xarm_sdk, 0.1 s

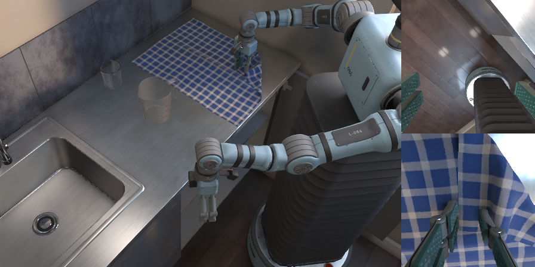R 292 -475 930, -3 -1 -100, -63 78 1, 29. L 552 212 1054, 0 0 -100, 0 -100 0, 120. Camera 675 782 2090, -11 -61 -78, -99 13 4
right.set_servo_cartesian([291.5, -474.8, 930.4, 179.6, -1.7, -141.1])
right.set_gripper_position(205)
left.set_servo_cartesian([552.1, 212.2, 1053.9, -180.0, 0.0, -0.1])
left.set_gripper_position(850)

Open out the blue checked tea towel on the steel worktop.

right.set_servo_cartesian([288.7, -472.4, 929.7, 179.6, -1.7, -140.9])
right.set_gripper_position(145)
left.set_servo_cartesian([552.2, 211.8, 1053.9, -180.0, 0.0, -0.1])
